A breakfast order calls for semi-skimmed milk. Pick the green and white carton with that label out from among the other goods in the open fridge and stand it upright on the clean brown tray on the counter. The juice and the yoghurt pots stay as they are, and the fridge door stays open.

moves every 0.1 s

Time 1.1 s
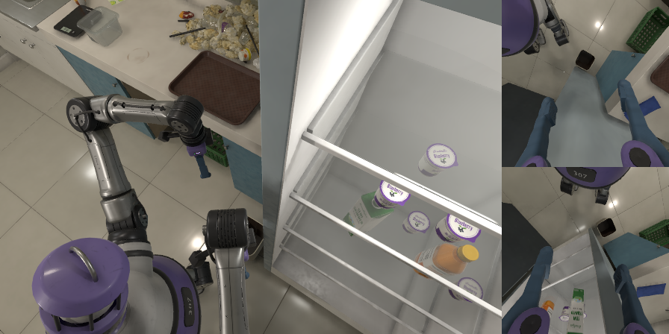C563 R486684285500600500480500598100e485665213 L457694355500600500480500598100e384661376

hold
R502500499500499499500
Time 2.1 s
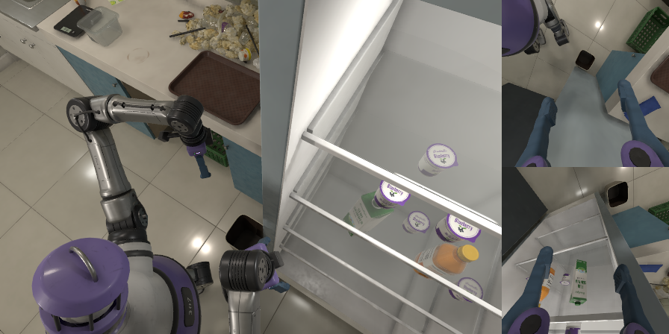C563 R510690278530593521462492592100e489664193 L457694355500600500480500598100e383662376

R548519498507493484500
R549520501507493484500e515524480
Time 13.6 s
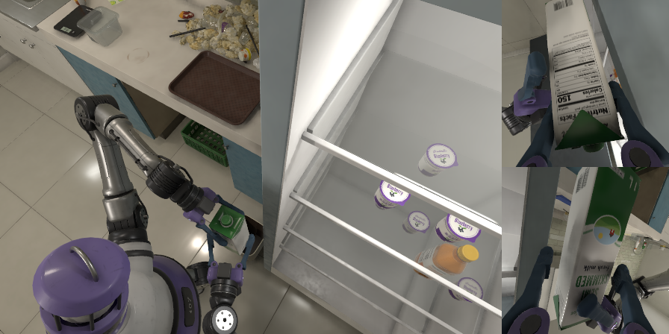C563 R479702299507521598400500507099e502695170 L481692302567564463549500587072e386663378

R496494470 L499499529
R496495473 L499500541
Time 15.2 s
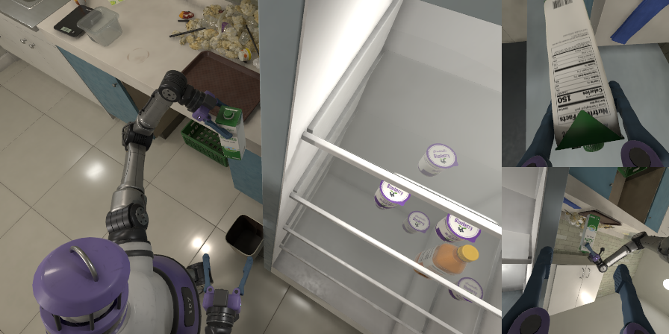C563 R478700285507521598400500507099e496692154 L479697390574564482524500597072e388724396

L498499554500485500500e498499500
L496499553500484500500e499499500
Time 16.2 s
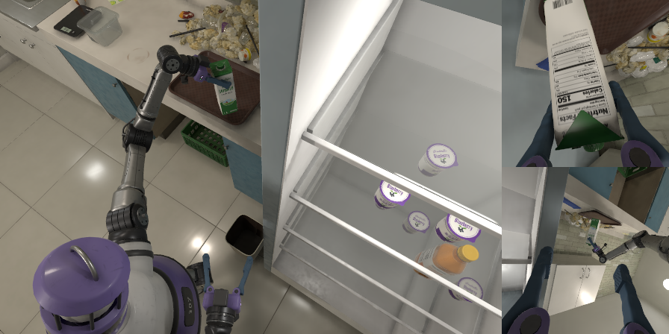C563 R478700285507521598400500507099e496692154 L469704449572564527465501594072e387726396

L482503549501483500500
L481503548501484500500
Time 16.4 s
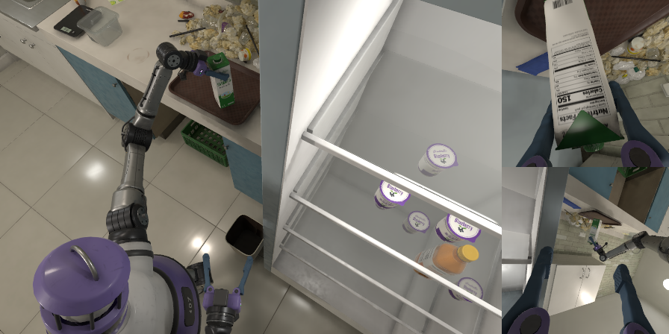C563 R478700285507521598400500507099e496692154 L465707460568565535453501588072e387724396

L482503545501486500500
L483501541501488500500
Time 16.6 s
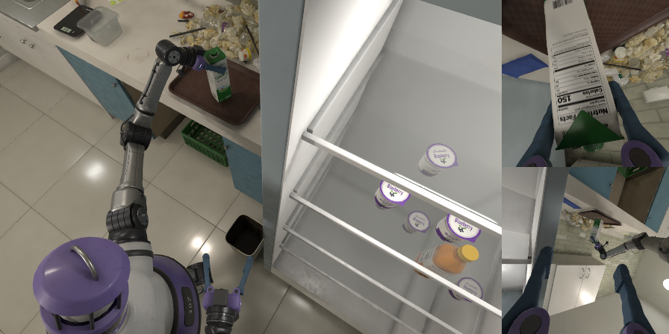C563 R478700285507521598400500507099e496692154 L460710471563565542444501583072e387722396

L486499531501490500500
L490496519501493500500
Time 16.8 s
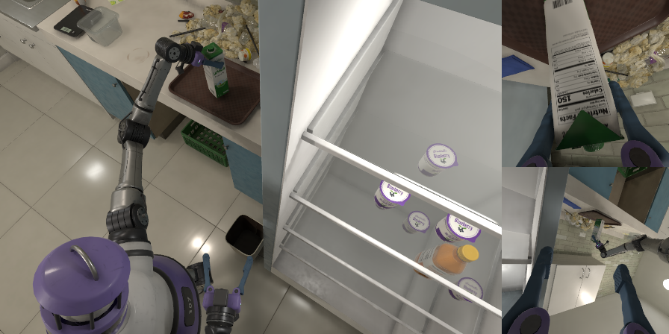C563 R478700285507521598400500507099e496692154 L458711477561565546439501579072e386719396

L495493508501496500500
L498491502
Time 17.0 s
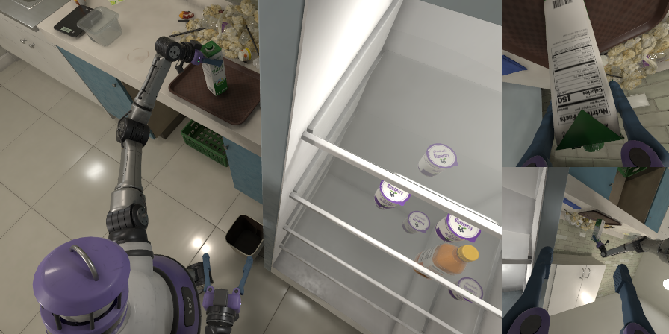C563 R478700285507521598400500507099e496692154 L456712481558565549435501576072e386717396

hold
hold
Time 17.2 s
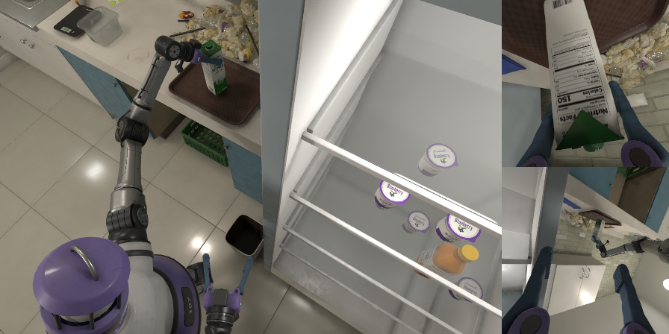C563 R478700285507521598400500507099e496692154 L456711481558565549435500576072e386717396

hold
hold
hold
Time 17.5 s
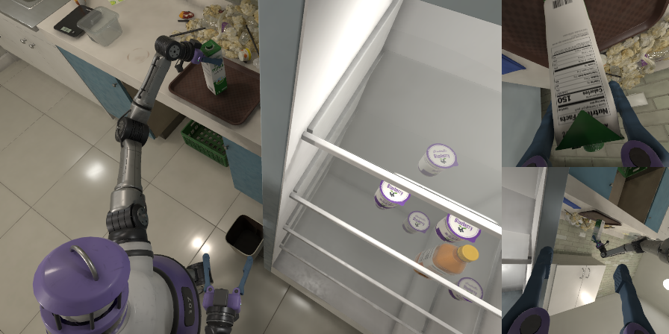C563 R478700285507521598400500507099e496692154 L456711481558565549435500576072e386717396

R500500497
hold
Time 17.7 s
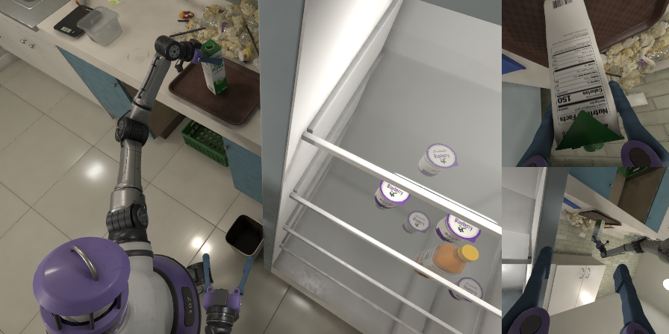C563 R478700285507521598400500507099e496692154 L456711481558565549435500576072e386717396

R500500498
hold
R500500499
hold
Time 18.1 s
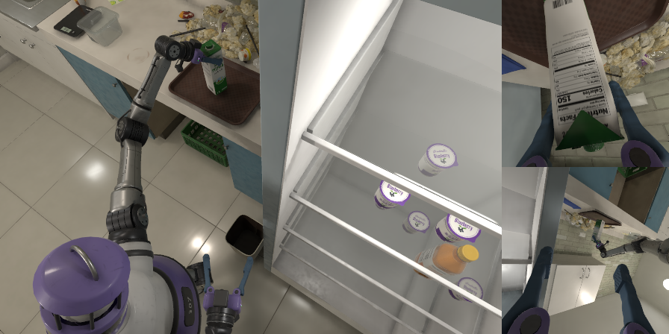C563 R478700285507521598400500507099e496693154 L456711481558565549435500576072e386717396

L499498498
L499500498
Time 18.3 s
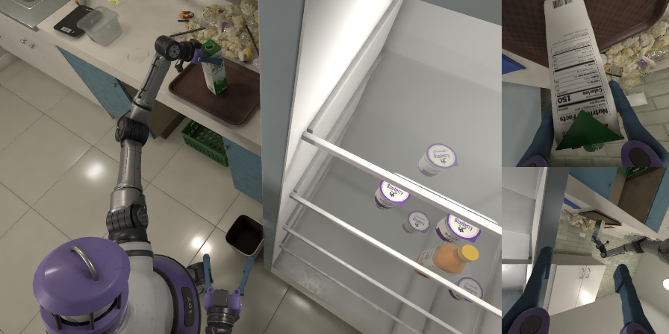C563 R478700285507521598400500507099e496693154 L456711481558565549435500576072e386717396

L499502498
L499502498
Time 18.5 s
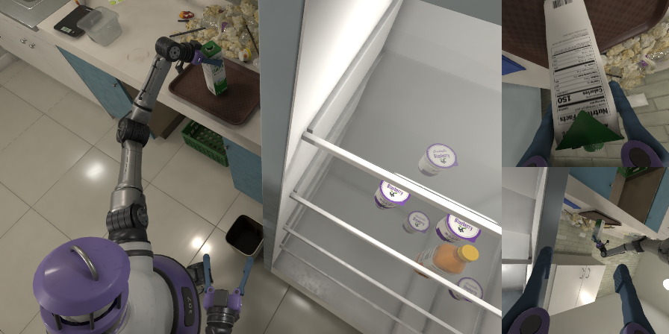C563 R478700285507521598400500507099e496693154 L456712481558565549435500576072e386719396

L499502498
L499501498
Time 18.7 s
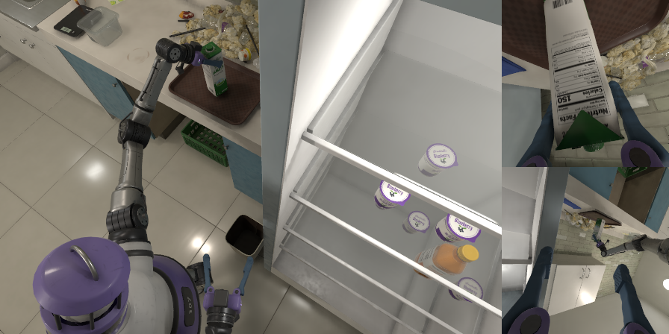C563 R478700285507521598400500507099e496693154 L456714481558565549435500576072e386720396

L499501499
L499501499
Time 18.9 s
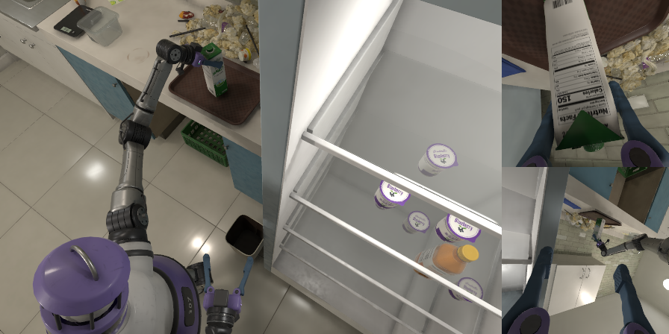C563 R478700285507521598400500507099e496693154 L456715481558565549435500576072e387721396

L499502498
L499502498
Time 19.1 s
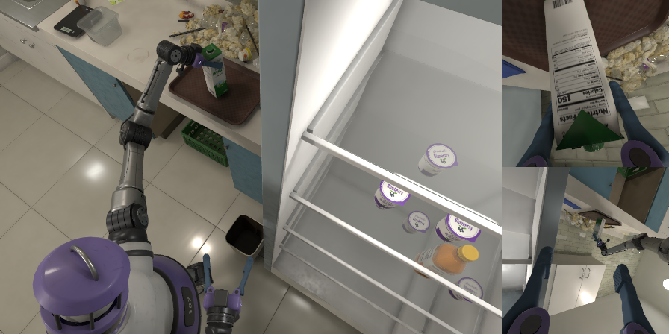C563 R478700285507521598400500507099e496693154 L456716481558565549435500576072e387723396

L499501498
L499501498e498503499
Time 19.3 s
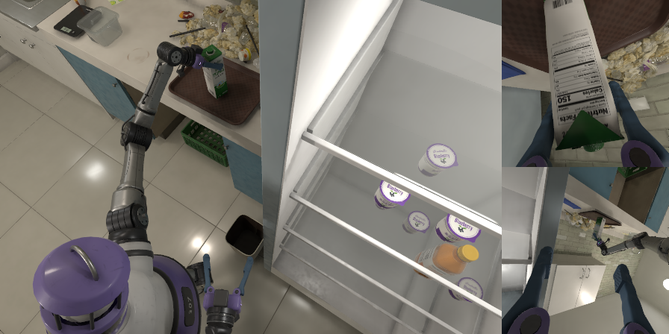C563 R478700285507521598400500507099e496693154 L456717481558565549435500576072e387724396

L499502498e499504499
L499504499e499504499
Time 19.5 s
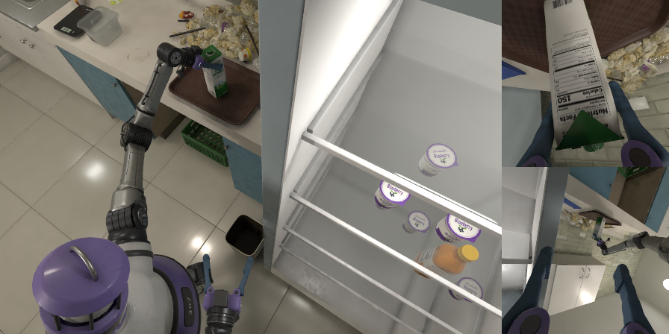C563 R478700285507521598400500507099e496692154 L455717481558564550435500576072e387725396

L500506499
L500509500
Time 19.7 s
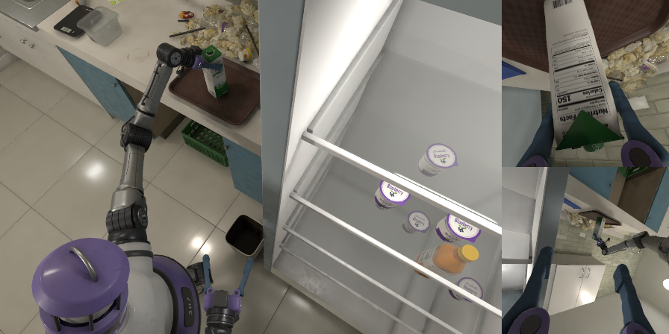C563 R478700284507521598400500507099e496693154 L455717481559564550435500576072e387725396

L500500500500500500500
hold
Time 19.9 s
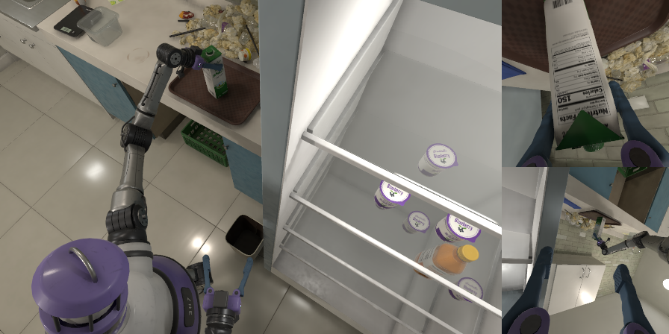C563 R478700284507521598400500507099e496693154 L455717481559564550435500576072e387725396

hold
L500500500500500500500
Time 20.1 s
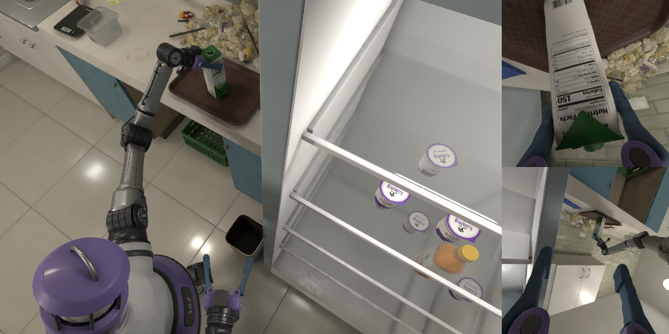C563 R478700285507521598400500507099e496693154 L455717481559564550435500576072e387725396

hold
hold
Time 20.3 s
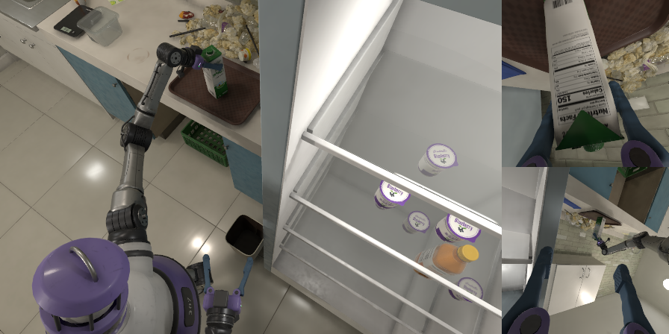C563 R478700285507521598400500507099e496693154 L455717481559564550435500576072e387725396

L500500499500500500528
hold
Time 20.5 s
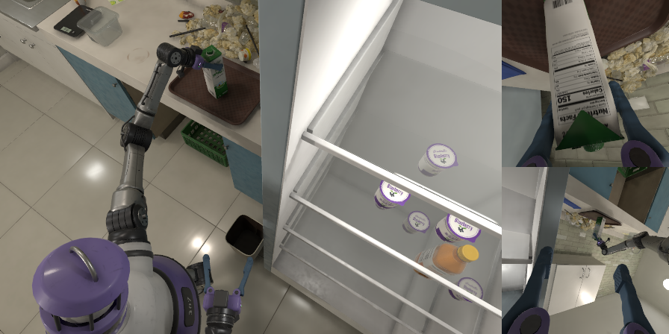C563 R478700285507521598400500507099e496693154 L455717481559564550435500576072e387725396

hold
hold
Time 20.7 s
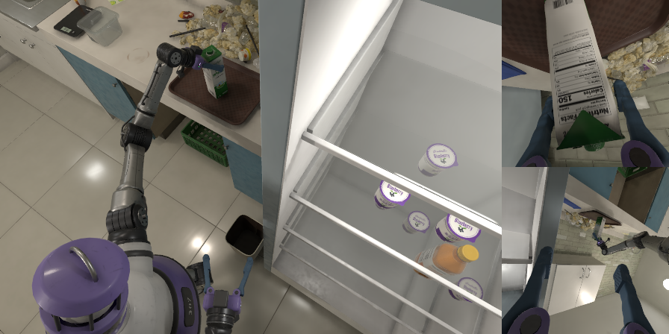C563 R478700284507521598400500507099e496693154 L455717481559564550435500576099e387725396

hold
hold
hold
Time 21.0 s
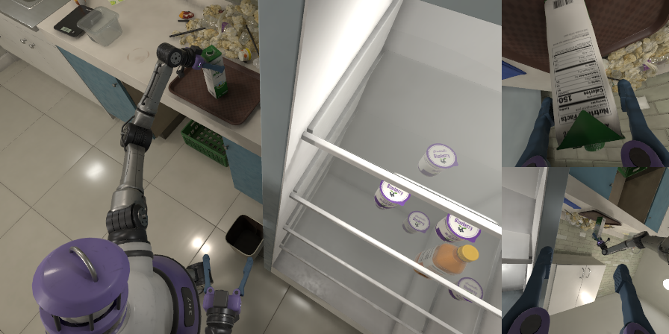C563 R478700284507521598400500507099e496693154 L455717481559564550435500576100e387725396

L498497498
L495493496
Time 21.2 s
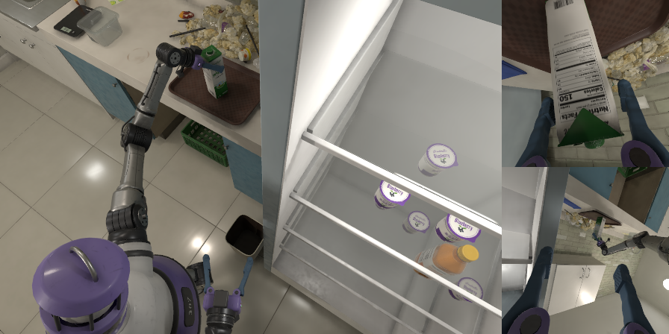C563 R478700285507521598400500507099e496693154 L455716480559564550435500576100e387725396

L489486492
L484480488
